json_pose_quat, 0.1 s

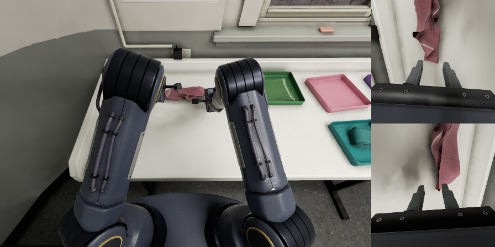R 667 -109 51, 69 12 -71, 70 12 70, 35. L 635 108 132, 57 -6 -82, -81 9 -57, 40. Base. Head 0 56. Camera 45 0 747, 56 0 -83, 0 -100 0
{"right": {"position": [0.667, -0.109, 0.051], "rotation": [0.244, 0.596, 0.707, 0.292], "gripper": 0.035}, "left": {"position": [0.635, 0.108, 0.132], "rotation": [0.202, -0.637, 0.709, -0.223], "gripper": 0.040}, "base": [0.000, 0.000, 0.000], "head": [0.001, 0.979]}

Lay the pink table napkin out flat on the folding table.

{"right": {"position": [0.673, -0.109, 0.040], "rotation": [0.250, 0.590, 0.707, 0.298]}, "head": [0.000, 0.979]}
